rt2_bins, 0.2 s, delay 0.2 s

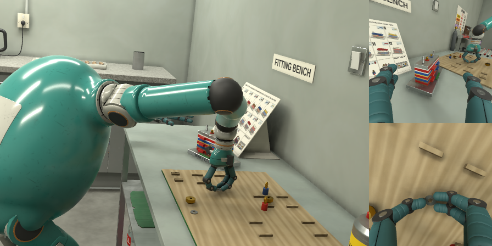R 372 -399 20, 0 -1 -100, 98 -17 0, 12, tips 0 -17 130, 12 13 131, -12 13 131. L 621 19 129, 18 -98 -9, -98 -18 0, 126, tips 0 75 145, 12 -74 147, -12 -74 147. Base. Camera -782 -1230 583, 73 64 -24, 67 -73 11

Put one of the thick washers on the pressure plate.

0 128 128 132 128 128 128 255 128 128 128 128 128 128 128 128 128 128 128 128 128 128 128 0 128 128 128 128 128 128 128 128 128 128 128 128
